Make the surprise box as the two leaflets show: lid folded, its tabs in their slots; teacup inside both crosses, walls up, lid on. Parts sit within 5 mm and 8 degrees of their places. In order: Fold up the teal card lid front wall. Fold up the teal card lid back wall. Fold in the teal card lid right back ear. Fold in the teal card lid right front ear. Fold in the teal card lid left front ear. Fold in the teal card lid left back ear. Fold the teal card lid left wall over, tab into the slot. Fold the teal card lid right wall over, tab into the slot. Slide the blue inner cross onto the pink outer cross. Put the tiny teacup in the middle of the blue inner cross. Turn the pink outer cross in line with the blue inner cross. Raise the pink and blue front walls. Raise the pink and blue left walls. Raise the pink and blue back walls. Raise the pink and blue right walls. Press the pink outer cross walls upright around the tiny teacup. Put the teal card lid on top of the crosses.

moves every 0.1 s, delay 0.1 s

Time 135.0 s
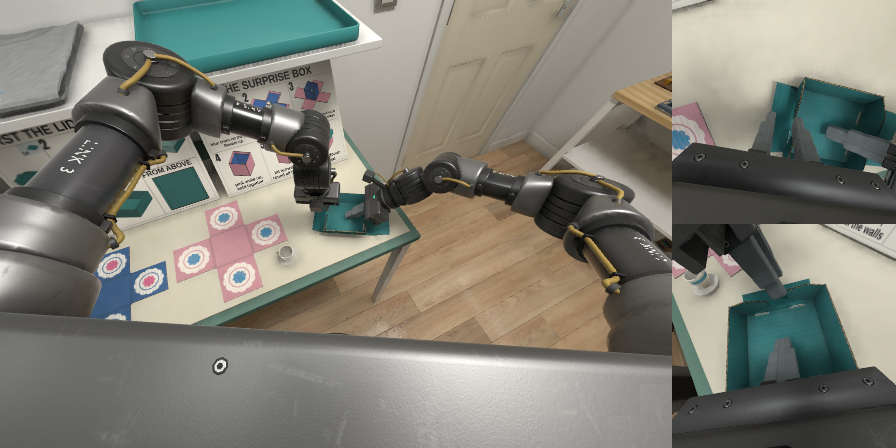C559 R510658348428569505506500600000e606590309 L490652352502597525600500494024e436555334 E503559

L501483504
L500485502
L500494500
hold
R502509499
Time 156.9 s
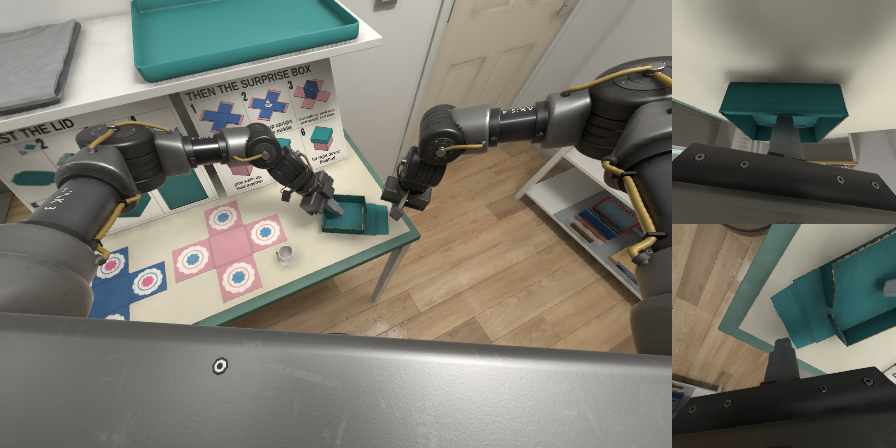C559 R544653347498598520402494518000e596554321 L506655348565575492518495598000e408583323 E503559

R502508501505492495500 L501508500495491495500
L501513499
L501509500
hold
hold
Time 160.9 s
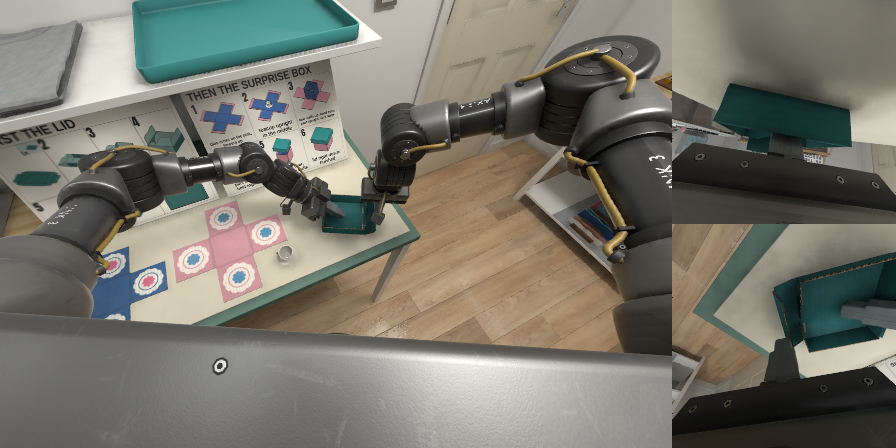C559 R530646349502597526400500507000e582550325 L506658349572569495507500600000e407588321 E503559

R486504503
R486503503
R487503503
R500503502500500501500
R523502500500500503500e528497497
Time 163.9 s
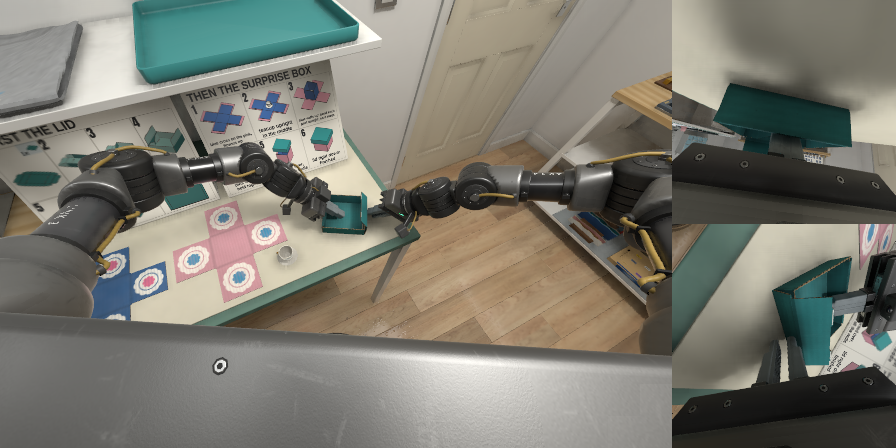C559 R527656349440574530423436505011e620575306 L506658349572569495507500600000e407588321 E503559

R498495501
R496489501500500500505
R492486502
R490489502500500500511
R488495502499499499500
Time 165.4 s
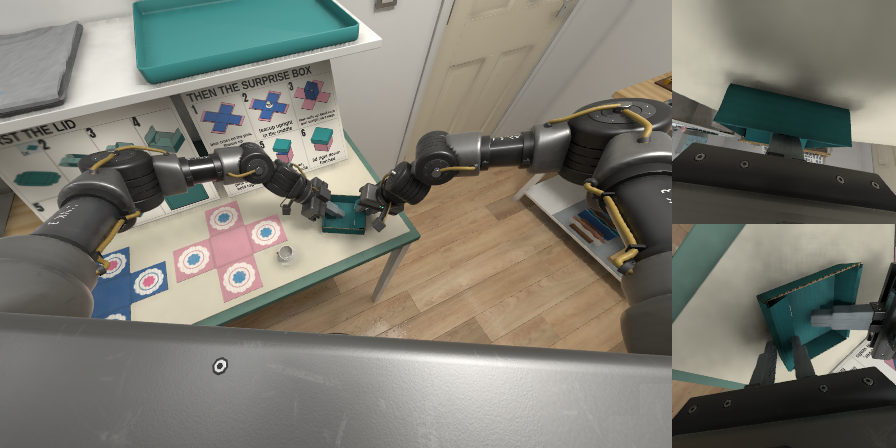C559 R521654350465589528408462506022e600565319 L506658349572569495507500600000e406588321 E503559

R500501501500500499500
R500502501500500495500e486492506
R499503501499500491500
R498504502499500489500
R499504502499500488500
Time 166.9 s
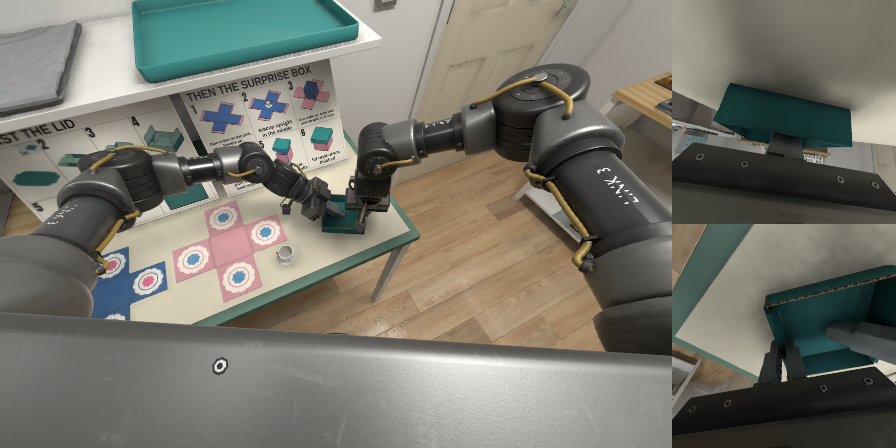C559 R522657349502597526400500507007e572558326 L506658349572569495507500600000e406588321 E503559

R500497501
hold
R500497501
hold
R500500501
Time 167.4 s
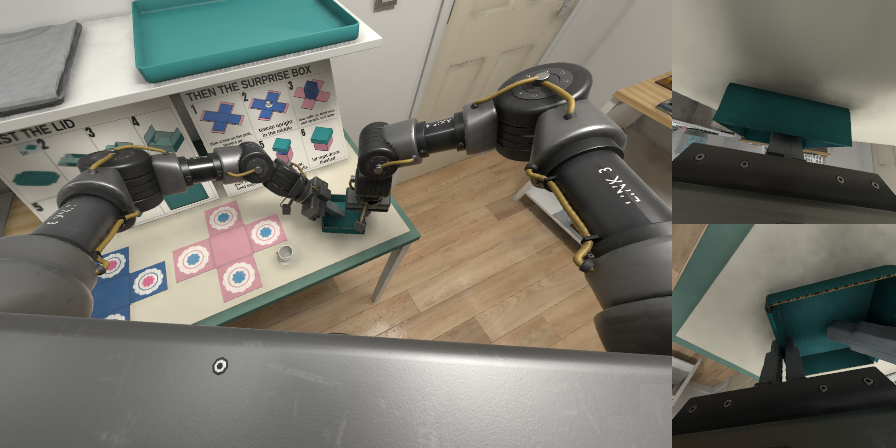C559 R522656349502597526400500506006e572558326 L506658349572569495507500600000e406588321 E503559

R500503501
R500506501
R499507501
hold
R499507501500500500518
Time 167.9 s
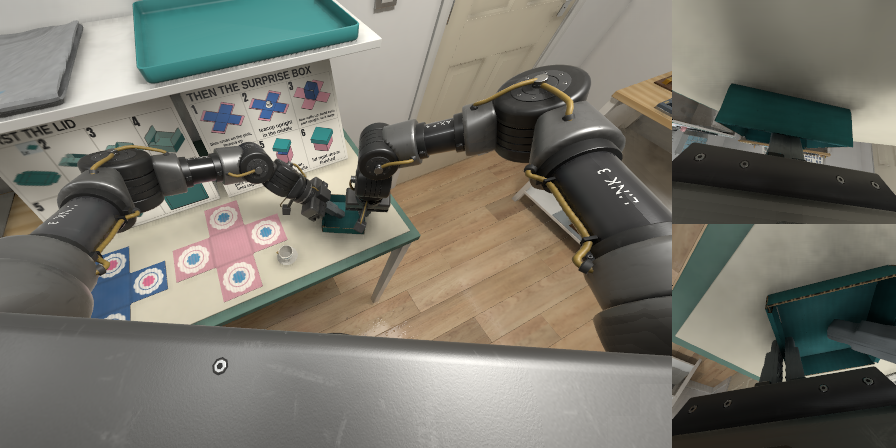C559 R522657350502596526400500507006e572558326 L506658349572569495507500600000e406588322 E503559

hold
hold
hold
hold
R501495500
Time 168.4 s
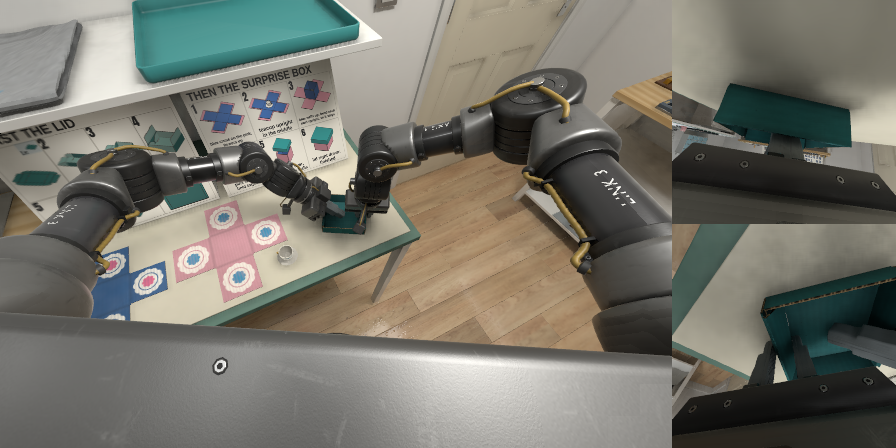C559 R522658350502596526400500506024e572559326 L506658349572569495507500600000e407588321 E503559

R502487500
R502477501
R503473502
R507480501
R511495500499500500500
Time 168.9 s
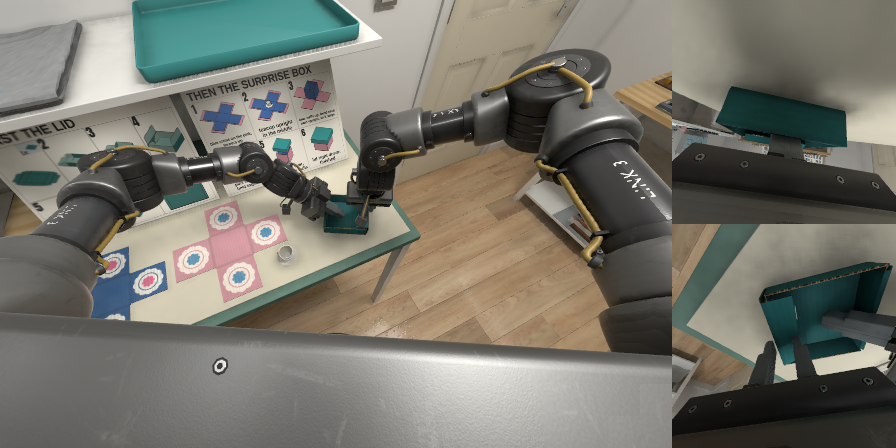C559 R523649350502596527400500506024e575552326 L506658349572569495507500600000e406588321 E503559

R509508500
R504514501
R500511501
R501506501
R501496501
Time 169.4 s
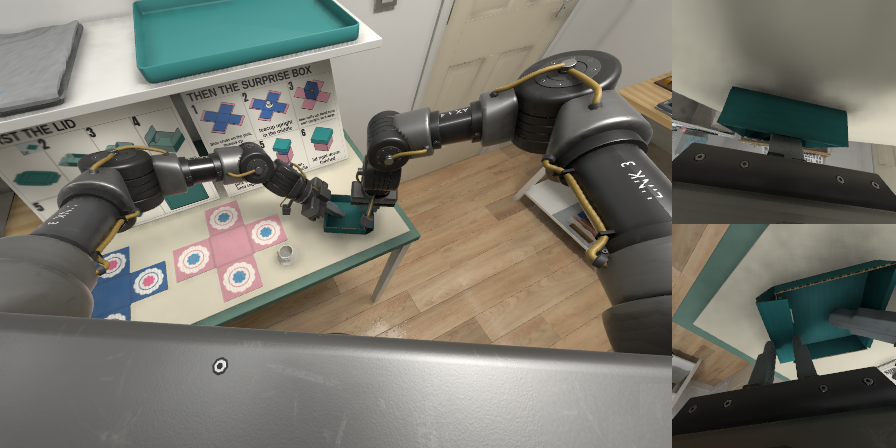C559 R525651350501596526400500506024e577554326 L507658349572569495507500600000e407588322 E503559

R501487502e498485500
R500486502
hold
hold
hold
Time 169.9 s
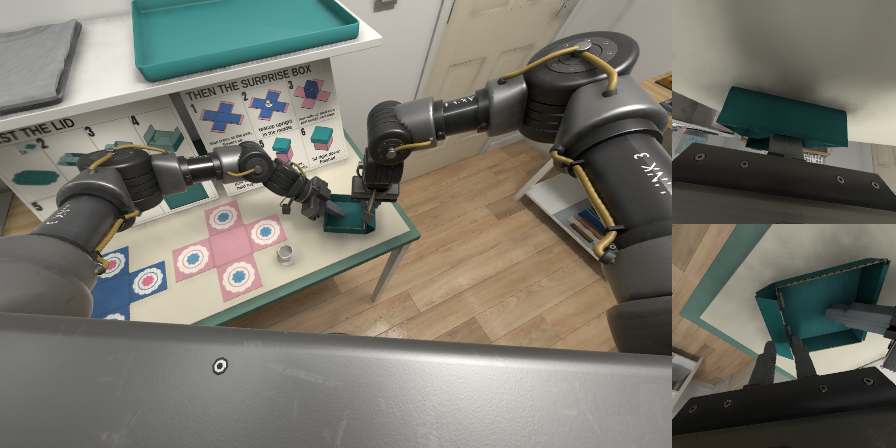C559 R525646350502597526400500506024e577549326 L507657349572569495507500600000e407588321 E503559

hold
hold
R501497501500500500492
R504494501500500501483
R513494500500500504500
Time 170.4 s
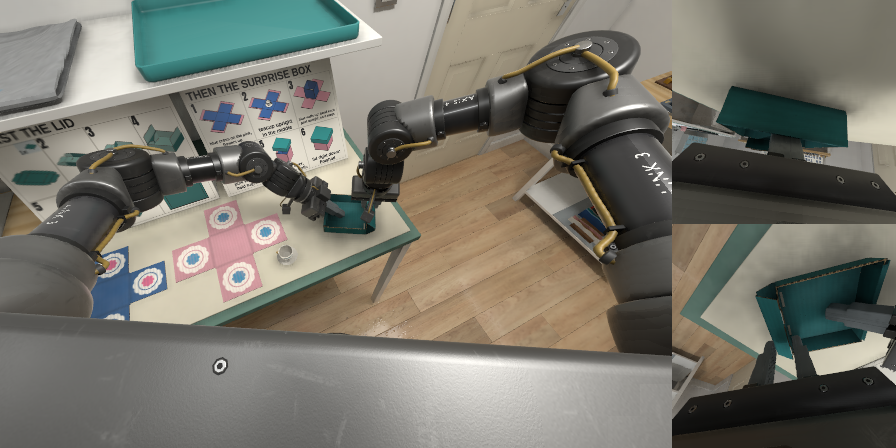C559 R526645349501597526400500507023e578548325 L507657349572569495507500600000e407588321 E503559

R522500499500500507477
R528511500
R527522500
R516533499
R503537500500500501500
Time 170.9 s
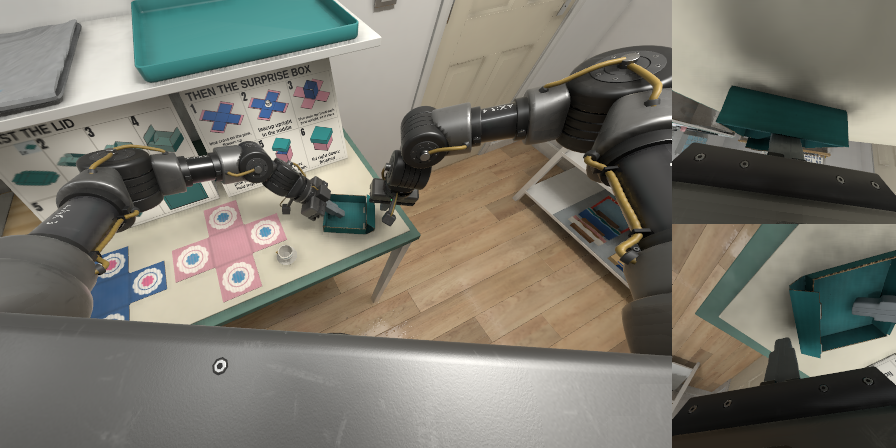C559 R537651349495596526400493507000e592554323 L506657349572569495507500600000e406588321 E503559

R492527500500500506500
R487511502501500512500
R487499502502500519500
R488495501502500523514e544514481
R490493502502500528507e550518474
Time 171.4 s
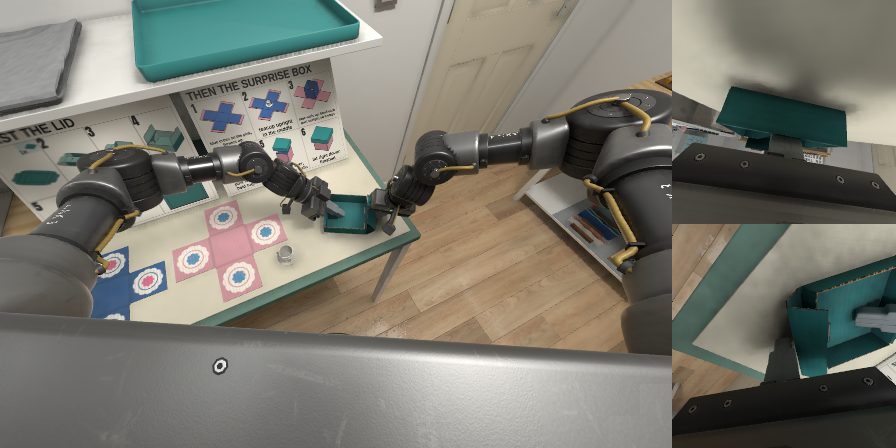C559 R532657349473592528405471506000e604564318 L506657349572569495507500600000e406588321 E503559

R491494502502500530511e551526468
R493497501501500527500
R494497502501500521500
R496498502501500512500
R498499501501500505500
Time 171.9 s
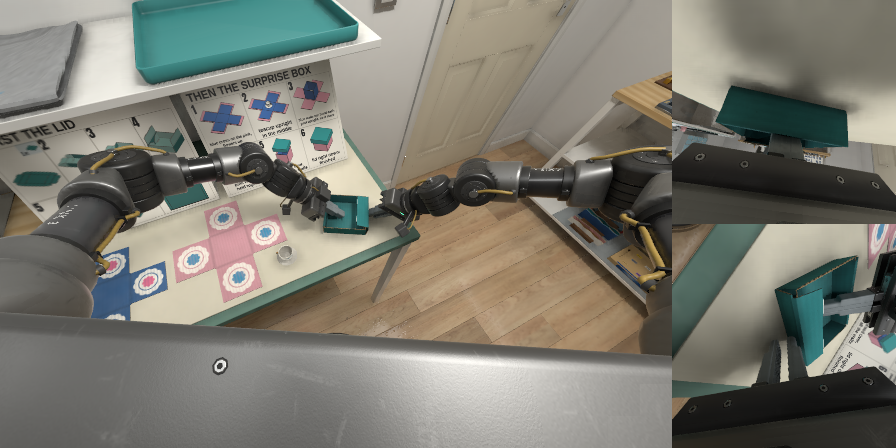C559 R528656349441575530423437506011e620575306 L506658349572569495507500600000e406588321 E503559

hold
hold
hold
hold
hold
R498494501
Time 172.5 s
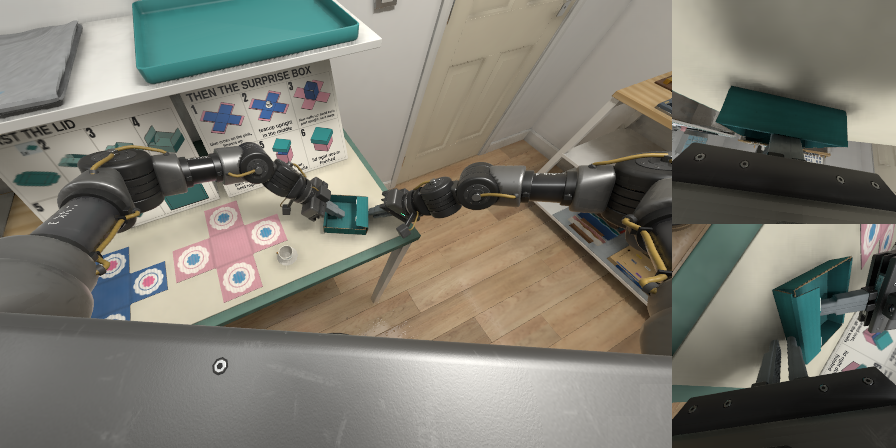C559 R528656349440574530423436505011e621576305 L506658349572569495507500600000e407588321 E503559

R497488501500500500505
R493486501
R491490501500500500511
R489496501499500498500
R490501502499500495500
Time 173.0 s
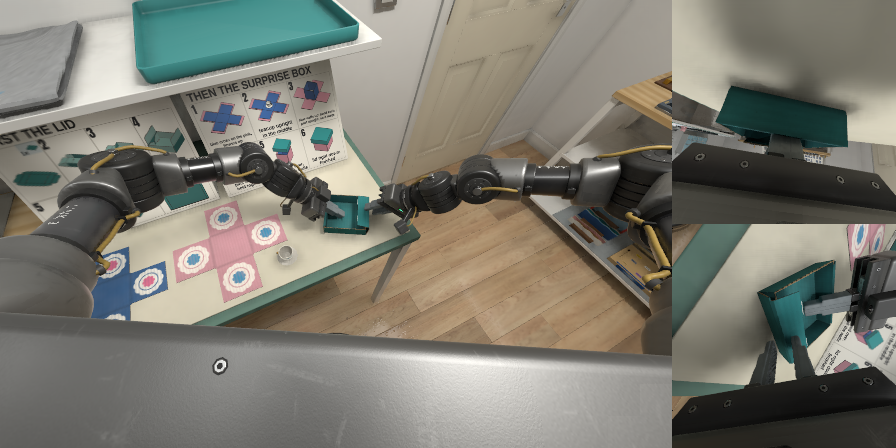C559 R526651349440574530423436505022e620573306 L506658349572569495507500600000e407588321 E503559

R493506501499500490500
R495508501499499484500
R497508501498500481500
R497506502498500480500e459479524
R499506502499500483500e460480520
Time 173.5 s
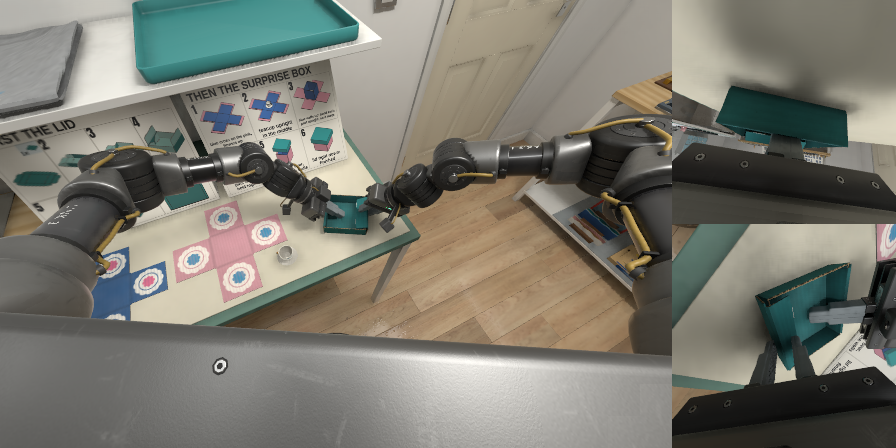C559 R523653349462588528409459506022e604566317 L506658349572569495507500600000e407588321 E503559

R499505502499500486500e466485515
R500504502499500488500
R500504502499500488500
R500506502499500485500
R499507502499500483500
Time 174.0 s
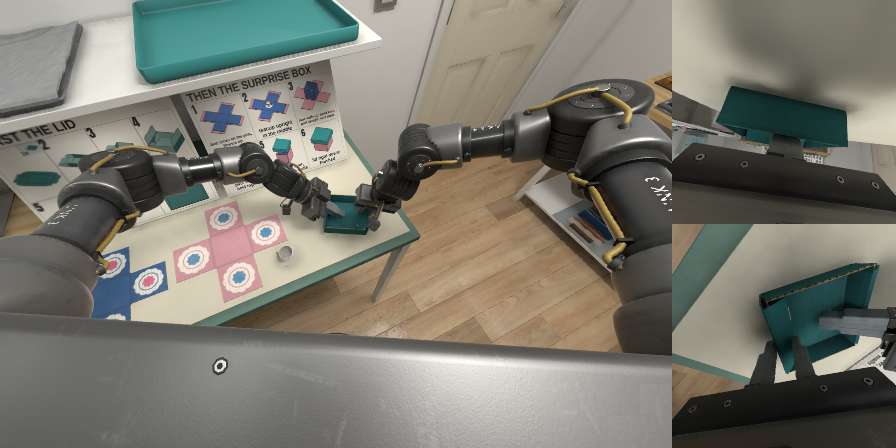C559 R522655350480594527403478506022e592561322 L506658349572569495507500600000e406588321 E503559

R499508501499500483500
R499506501499500486494
R501504501
R502502501500501497490
R502501501500500500493
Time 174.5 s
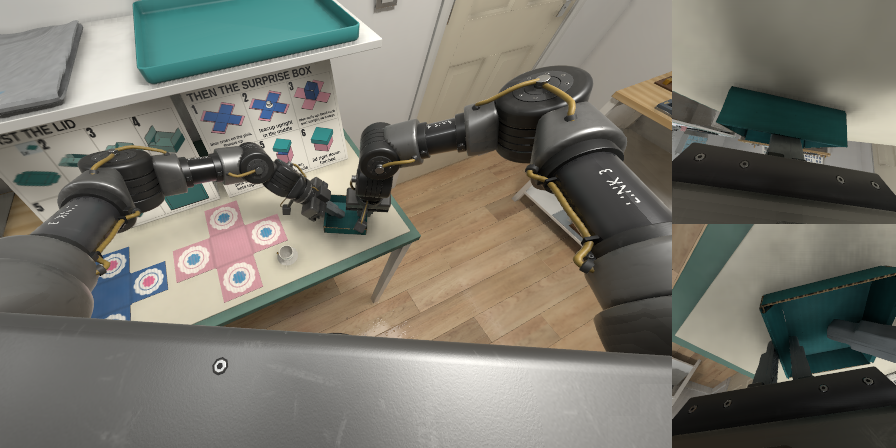C559 R523657350502597526400500507013e573558326 L506658349572569495507500600000e407588321 E503559

R501500501500500500494
R500499501500500500495
R500498500
R500497500
hold
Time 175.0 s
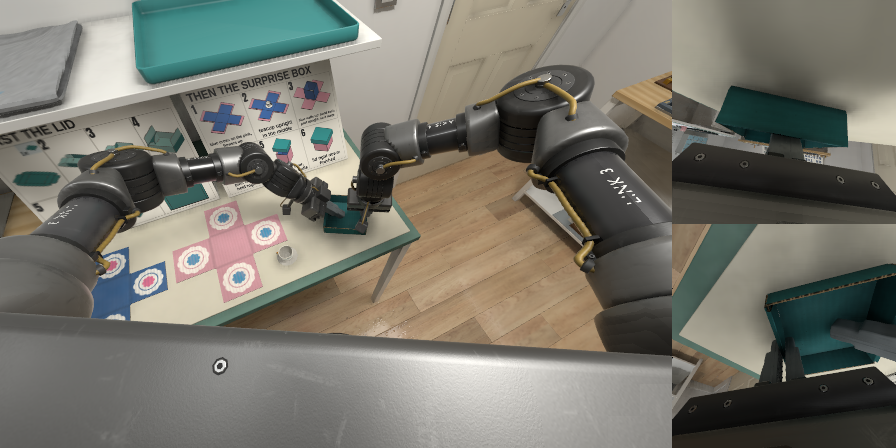C559 R524657349502597526400500507006e574558325 L507658349572569495507500600000e407588321 E503559

R499497500500500500490
R499497500
hold
hold
hold
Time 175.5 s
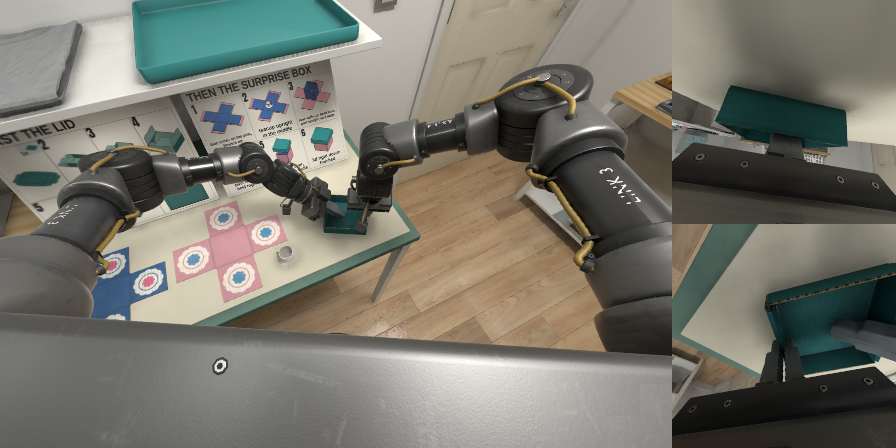C559 R524657349503597526400501507005e573558325 L506658349572569495507500600000e407588321 E503559

R499500500500499502508
R499503500
R500505500
R500507500
R500508500
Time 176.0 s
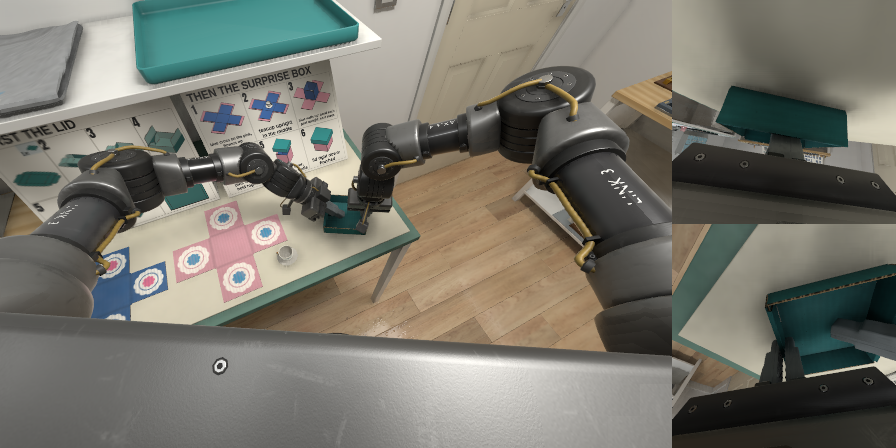C559 R524657350501596527400500506006e574559326 L506658349572569495507500600000e407588322 E503559

R500508500499500500500
hold
hold
R499506500499500500500
hold
hold
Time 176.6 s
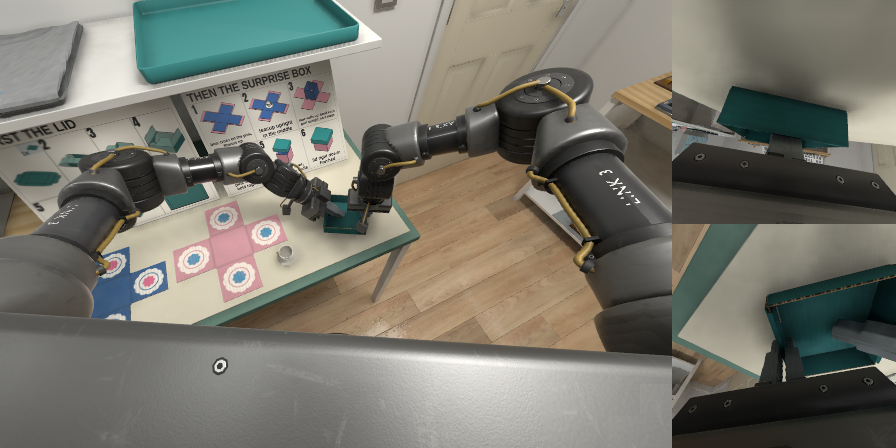C559 R524658350502596526400500507006e574559326 L506658349572569495507500600000e407588322 E503559

L499501500
L500492501500501501500
L504480508500504498500
L507472516499508495500
L514473520498510493500
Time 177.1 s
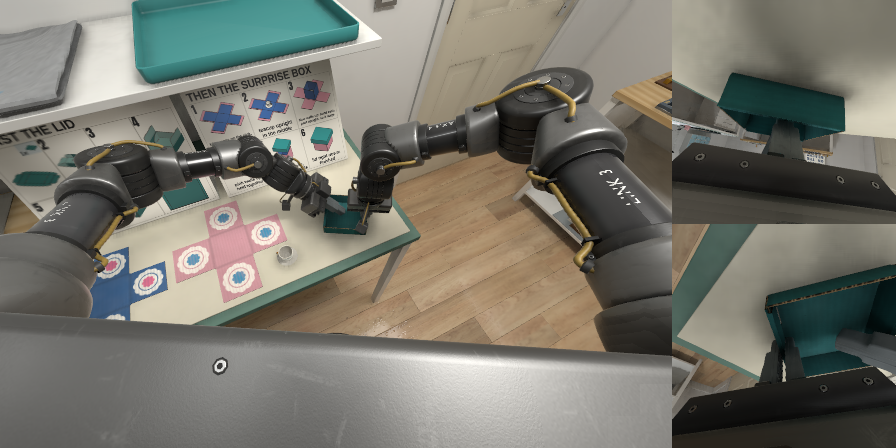C559 R524658349502597526400500507006e574559325 L508651351573568491512500599000e408584323 E503559

L521479521498511492500
L529489515498511491500
L533497510498510492500
L529502504499508493500
L521504500500505495500
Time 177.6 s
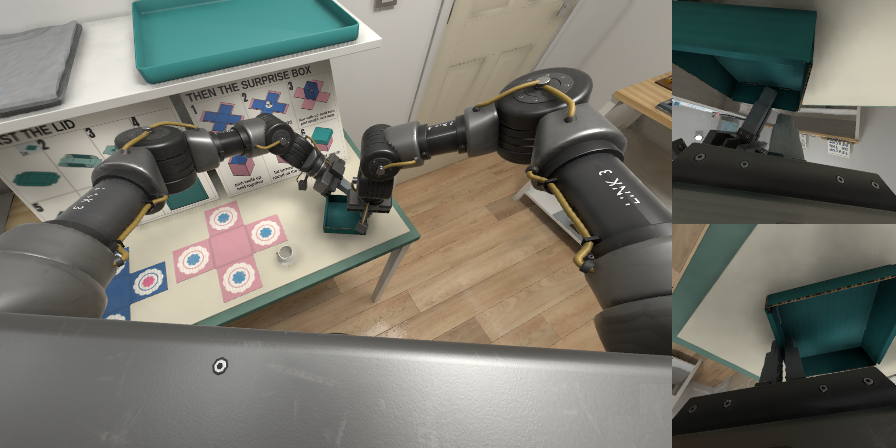C559 R523658349502597526400500507006e573559325 L521646358579556475530501595000e427582328 E503559

L512507498500503497500
L507508498
L503508500
L501508499
L500507500
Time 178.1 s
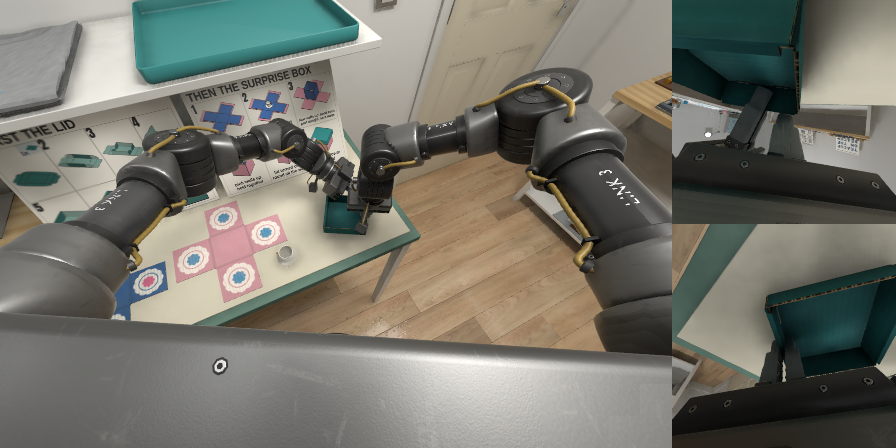C559 R523658349502597526400500507006e573559325 L525649357580554473532499595000e433584328 E503559

L499508500
R499503501
R499501501500500500518
hold
hold
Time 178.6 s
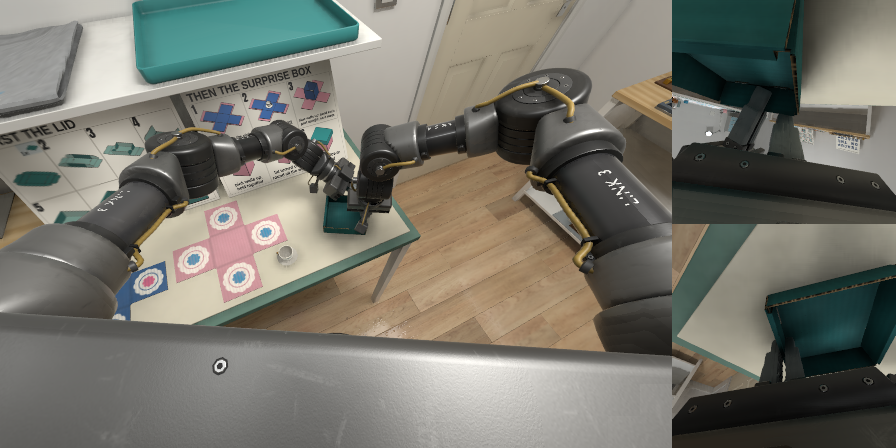C559 R523658349502597526400500507010e573559325 L526649357580553473533499595000e433584328 E503559

R499501501
hold
L498507500
R501500501
R501495501
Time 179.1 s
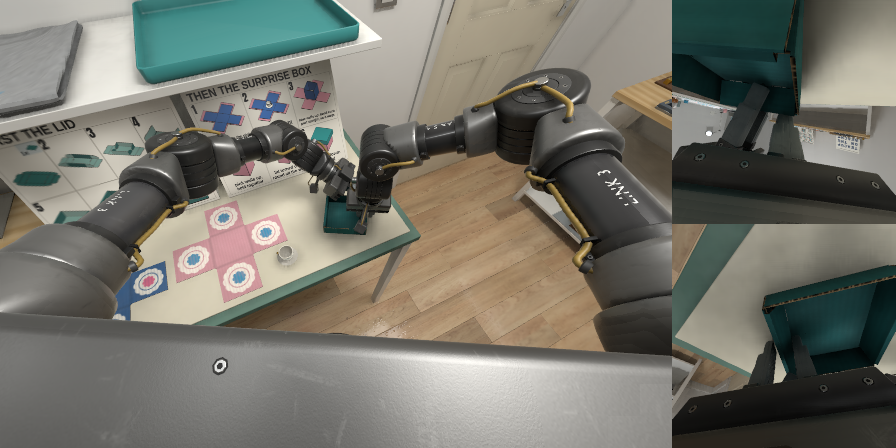C559 R523658349502597526400500507024e573559325 L526649357580553473533499595000e433585328 E503559

R501489501
R500479501
R500474501
R500480501
R501493501499500500500
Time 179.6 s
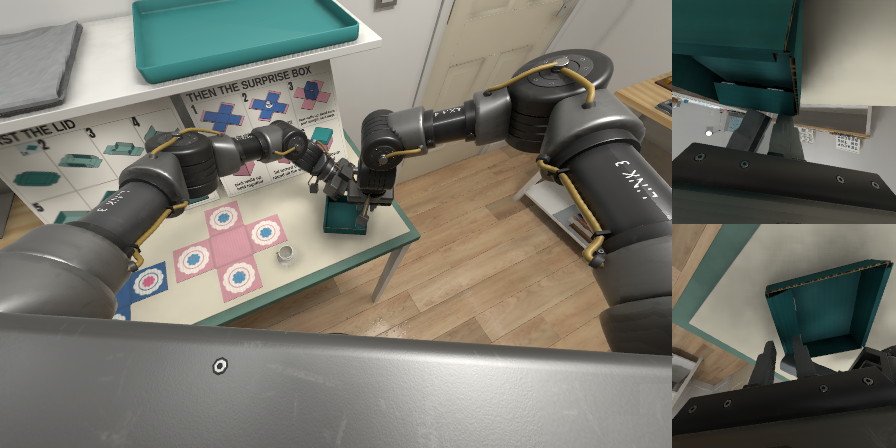C559 R523648350502596526400500507024e575553326 L526649357580553473533499595000e433585328 E503559

R500500501
hold
hold
R498506496500500500503
R496511492
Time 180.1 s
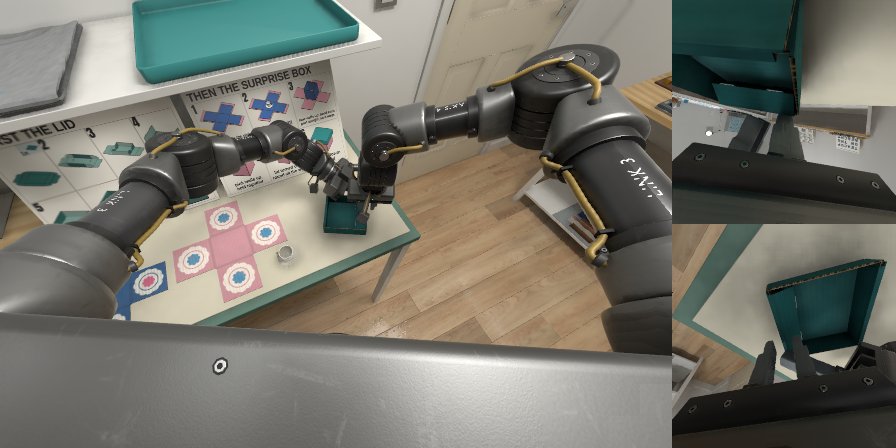C559 R523649349502597526400500507024e574553326 L526649357580553473533499595000e433585328 E503559

R496515492
R497514497e495508500
R499514500500500500495e496507500
R499511501
R500510500
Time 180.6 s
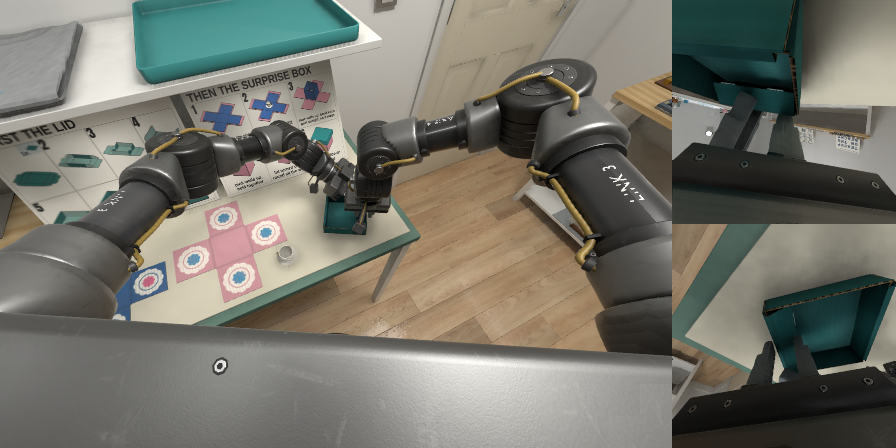C559 R522655347502597526400500507025e572557326 L526649357580553473533499595000e433584328 E503559

R500507501500500500491
R501505501
R500503501500500501493
R501501501
R502499501500500500495
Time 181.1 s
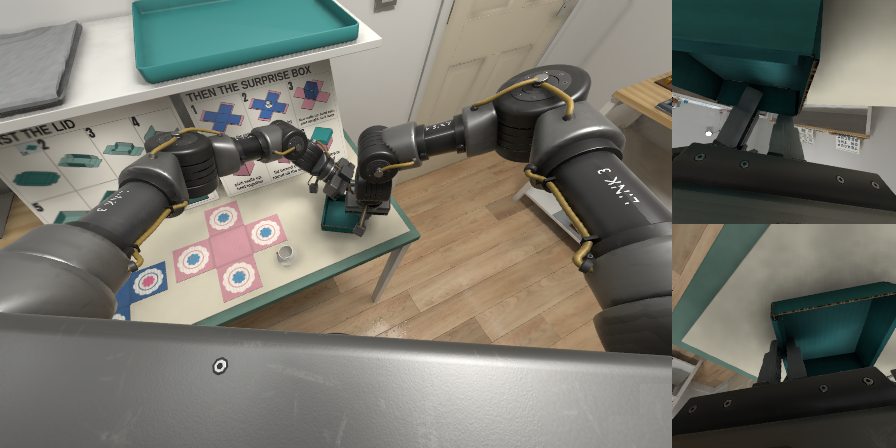C559 R522657347502597526400500507009e573558325 L526649357580553473533499595000e433584328 E503559

R502499500500500500495
R502498500
hold
L498504500
L497500500
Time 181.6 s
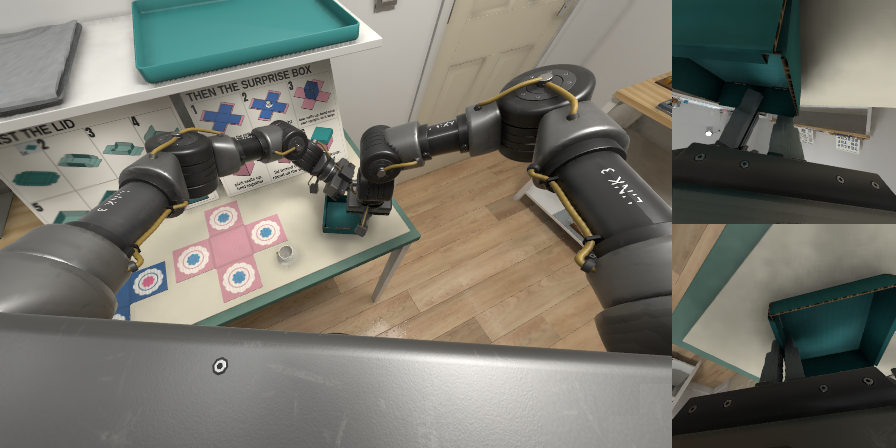C559 R523657347501597526400500507005e574558325 L526649357580553473533499595000e433584328 E503559

L495495499500498504500
L484495498502490512500e469489501
L473499496505482520500
L479510496504484517500
L495519498502492508500
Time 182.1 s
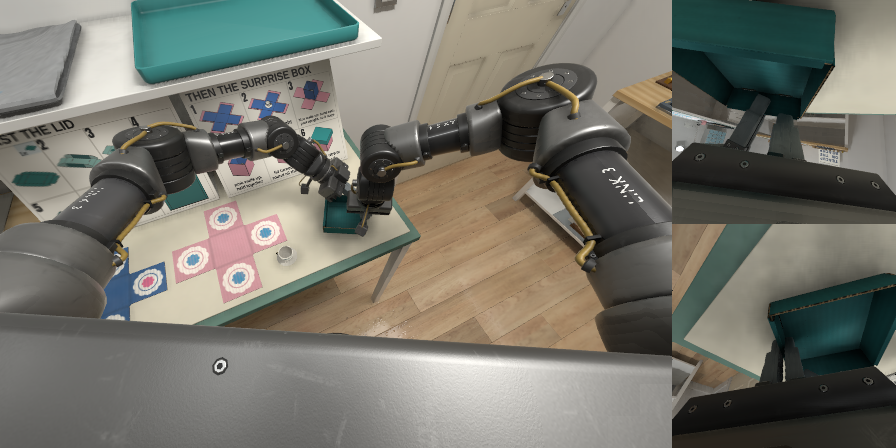C559 R523656347502597526400500507005e574558325 L518649355571569489515500599000e421581327 E503559

L508524500
L510520500
L507512499
L504506498
L501503499
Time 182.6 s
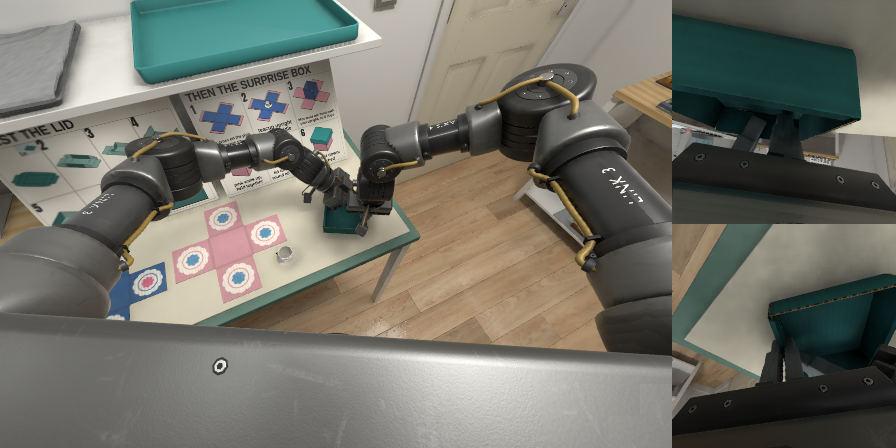C559 R523657347502597526400500507005e574558325 L521657355570571490513500599000e425586326 E503559

L501504499
L501504499
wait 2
R499499500 L501504499
R499500500500499501519 L501505499
hold
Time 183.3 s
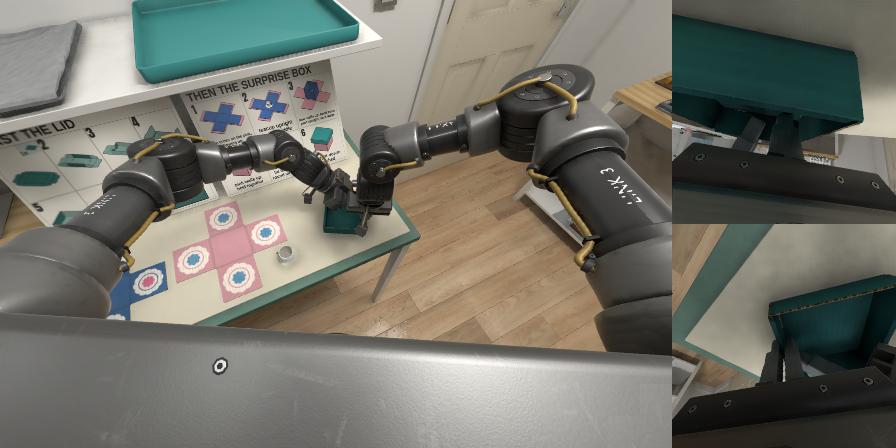C559 R523657347502597526400501507005e574558325 L521658355570570491513500599000e425586326 E503559

hold
R500500500500500500500
R501499501
R501495500
R500489500
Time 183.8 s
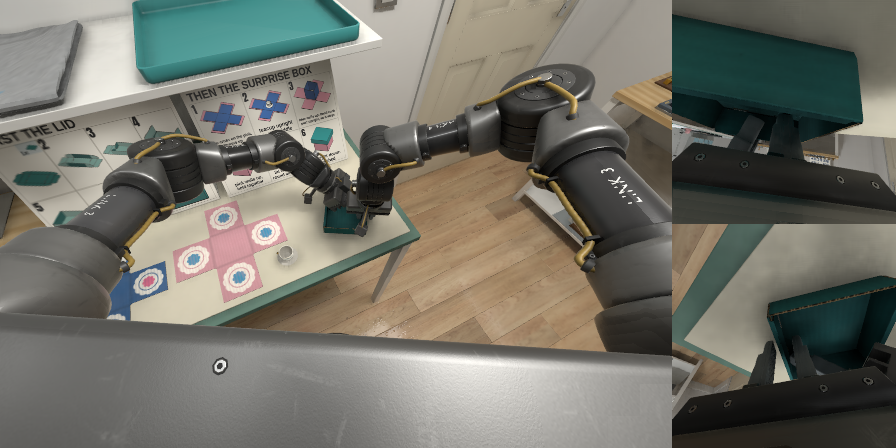C559 R523656347502597526400500507024e574557325 L521658355571570491513500599000e426586326 E503559

R500481500
R502476500
R508484500
R512495501
R511504501
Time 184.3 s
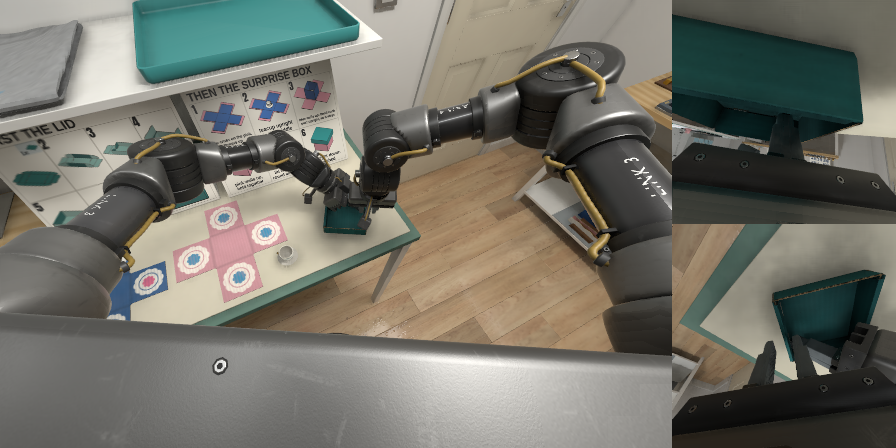C559 R526648346502596526400500507024e577552325 L521658355571570491513500599000e426586326 E503559

R505507501 L501505499
R501509501
R500509501
R501509501
R501511501
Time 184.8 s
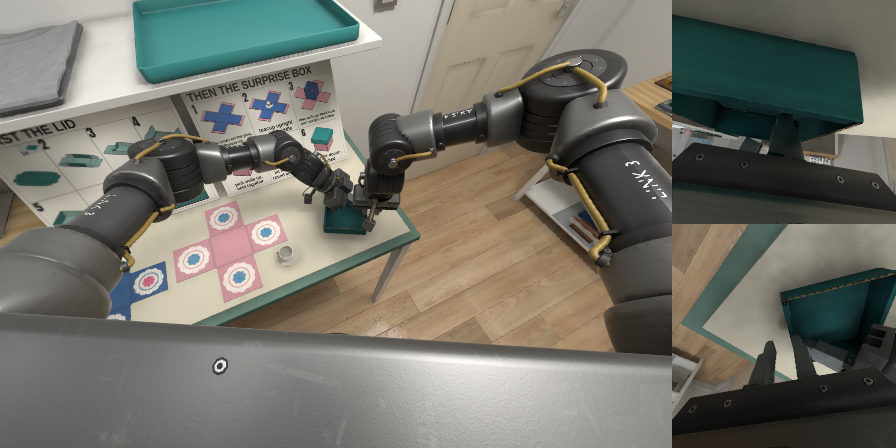C559 R527650347502596526400500507024e578554326 L521658356571570491513500599000e426586327 E503559

R501511501
hold
hold
hold
L500502501
L498499501
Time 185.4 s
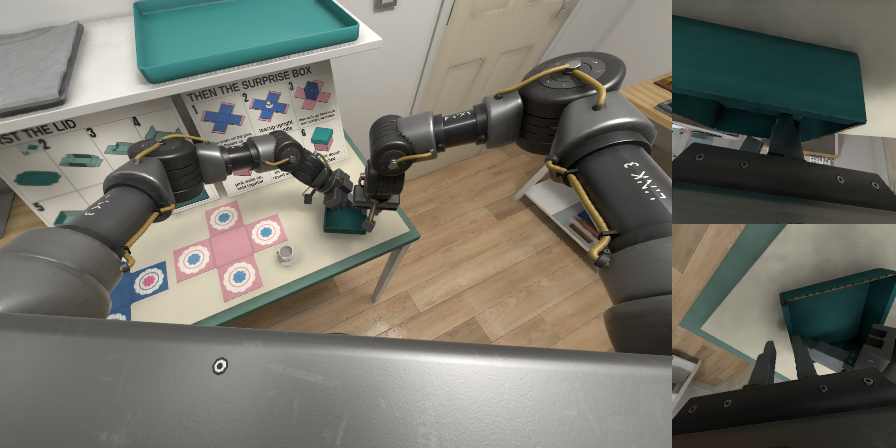C559 R526651347501596527400499507024e579554326 L521658356571570491513500599000e426587327 E503559

L492493500
R502509501 L485486498
R502504501 L476478495500498500500
R501499501 L473473493500497500500
R500489501 L481480495
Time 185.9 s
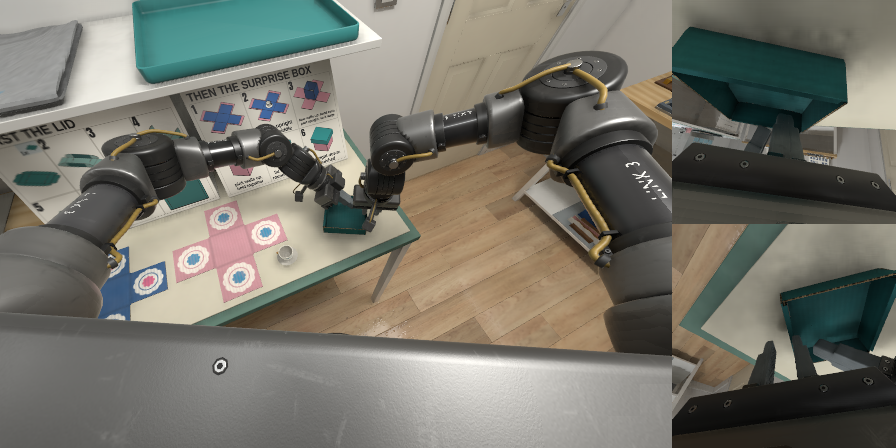C559 R526650346501597526400500506024e578554325 L512650353570571493511500599000e413582325 E503559

R499480501 L493491498
R500483500
L501500499500500500500
hold
hold
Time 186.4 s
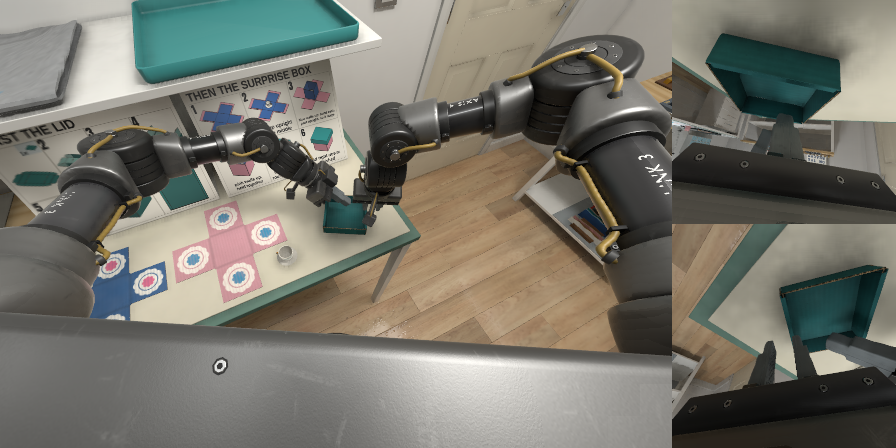C559 R526645347502597526400500507024e578550325 L510647352570571493510500599000e410581325 E503559

L500500500
hold
hold
R500499499 L501499499
hold
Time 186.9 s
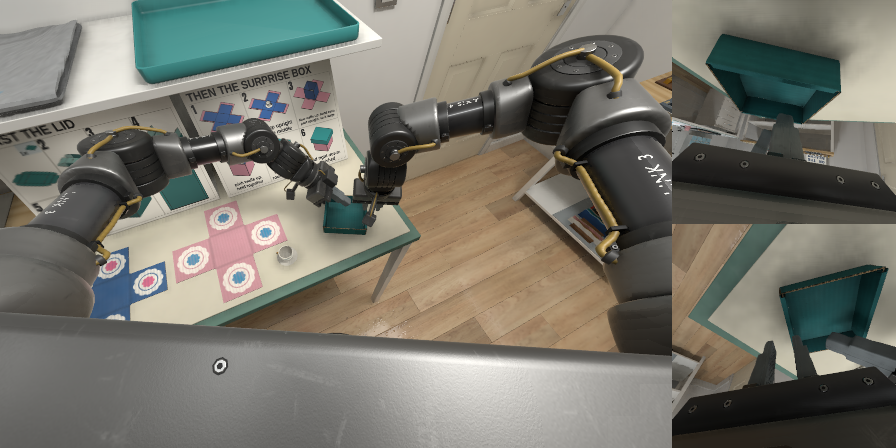C559 R526645346502597526400500507024e578550325 L511647352570571493510500599000e411581325 E503559

hold
hold
R501496498494510507494e512497498 L485491496500499500500
R502492496488521513488 L469483493e466487492
R504489495486527516500 L456484490500498500500e455486486
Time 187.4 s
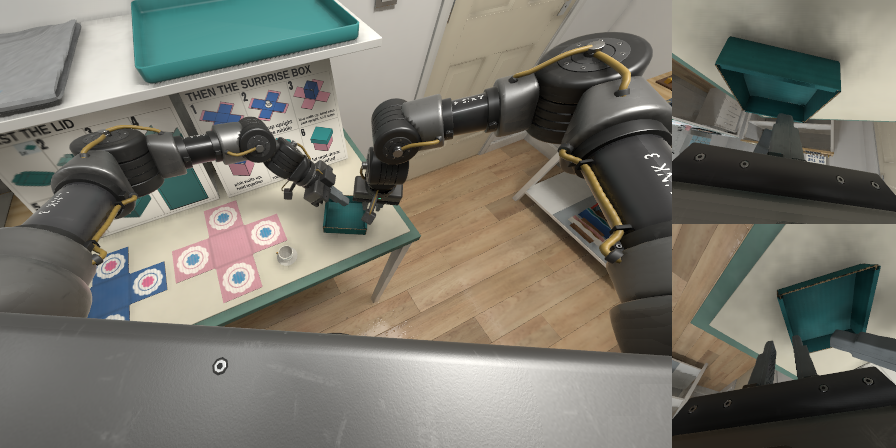C559 R527643346497598519402493521012e583548324 L505644350570571494509500600000e404579323 E503559

R505492493486527516496 L454491488e456489482
R508496494486526517500 L452499487499498500500
R509498495485526517493 L455500489
R510500495485526517500 L462502490500499500500
R509501495486526516500 L472501493
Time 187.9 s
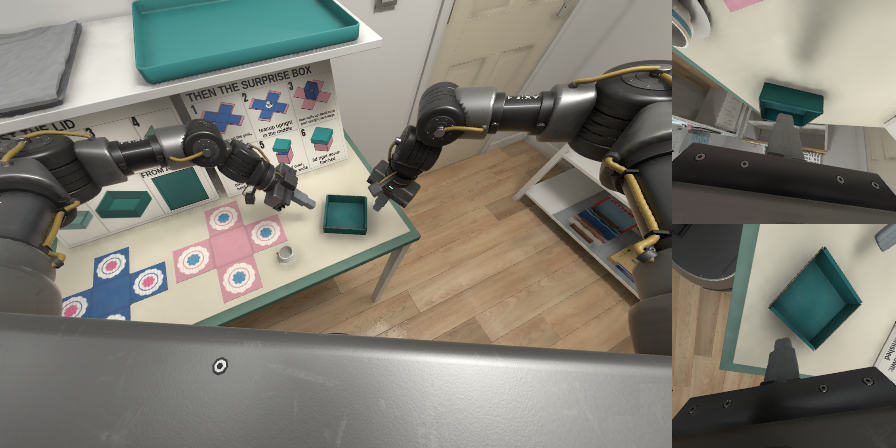C559 R530641343472596501428479566000e603556318 L482642345571571496506500600000e384576313 E503559

R509501494486526516500 L485501496
R509501495486526517500 L495500498
R510501496485526517500
R510502497485527517500
R508502497486526516500
